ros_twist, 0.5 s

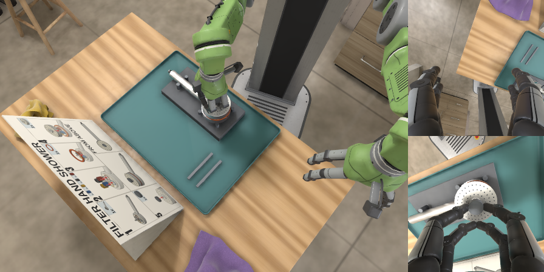R 463 -166 106, 0 0 -100, 64 77 0, 21, tips 18 -18 147, 18 19 146, -18 6 143, -18 -6 142. L 632 189 294, 0 0 -100, 0 -100 0, 126, tips 18 74 147, 18 -74 147, -18 -74 147, -18 74 147. Base. Camera 869 -19 887, -35 -15 -92, -37 93 -1

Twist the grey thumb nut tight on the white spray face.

right_twist: {linear: {x: -0.037, y: -0.009, z: 0.002}, angular: {x: 0.00, y: 0.01, z: -2.07}}
right_gripper: {position: 0.006}
right_thumb: {thumb_x: 0.000, thumb_y: 0.000, thumb_z: 0.000}
right_index: {index_x: 0.000, index_y: 0.002, index_z: 0.002}
right_middle: {middle_x: 0.000, middle_y: 0.002, middle_z: 0.000}
right_ring: {ring_x: 0.000, ring_y: -0.002, ring_z: 0.000}
left_twist: {linear: {x: 0.000, y: -0.001, z: 0.000}, angular: {x: 0.00, y: 0.00, z: 0.00}}
left_gripper: {position: 0.126}
left_thumb: {thumb_x: 0.000, thumb_y: 0.000, thumb_z: 0.000}
left_index: {index_x: 0.000, index_y: 0.000, index_z: 0.000}
left_middle: {middle_x: 0.000, middle_y: 0.000, middle_z: 0.000}
left_ring: {ring_x: 0.000, ring_y: 0.000, ring_z: 0.000}
cmd_vel: {linear: {x: 0.000, y: 0.000}, angular: {z: 0.000}}
